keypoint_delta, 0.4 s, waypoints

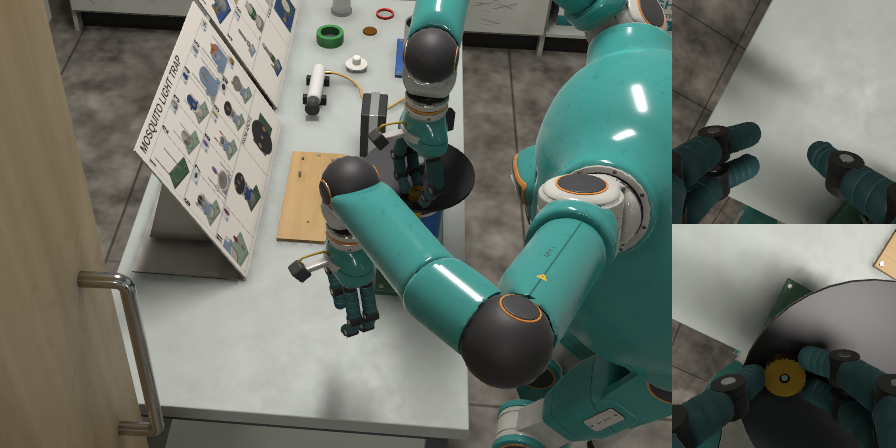R 129 926 1035, -1 100 0, -44 0 90, 21, tips 0 -20 146, 12 17 147, -12 19 147. L 23 989 851, 0 100 0, -40 0 92, 30, tips 0 24 145, 12 -23 146, -12 -23 146. Base. Camera 1140, 1 69 72, 100 -1 0

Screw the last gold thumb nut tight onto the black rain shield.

R501499501535499527466499476t500494499i500509500m500505500 L500500500499500505502500497t500500500i500500500m500500500 B500500500
